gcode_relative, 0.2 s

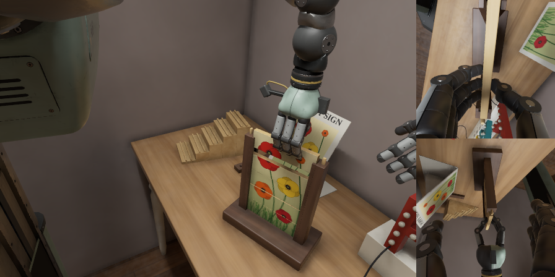R 626 -114 1130, -38 48 -79, -78 -62 0, 126, tips 0 -75 145, 23 74 147, 0 74 147, -23 74 147. L 505 30 1058, -2 -2 -100, 86 50 -3, 7, tips 0 14 145, 23 -11 146, 0 -11 147, -23 -10 148. Base. Camera 173 -411 1399, 24 82 -53, 96 -28 0

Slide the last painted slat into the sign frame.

T2 G91 G1 X0.1 Y-0.1 Z-5.1 A0.0 B0.0 C0.0 S0.0
